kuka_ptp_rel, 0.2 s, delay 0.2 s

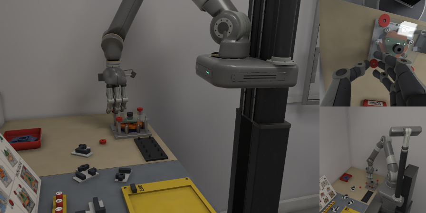R joints 45 41 23 118 -42 32 -111, 480 -197 95, 0 0 -100, -28 96 0, 19, tips 0 -19 175, 30 10 176, 0 23 179, -30 11 176. Torso joints 873. Base. Camera 500 1081 467, -16 -95 -28, -99 16 2

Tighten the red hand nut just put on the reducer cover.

PTP_REL {A1 -4.25, A2 -0.97, A3 -5.02, A4 0.30, A5 7.93, A6 -1.49, A7 18.70}
GRIP(4.6)
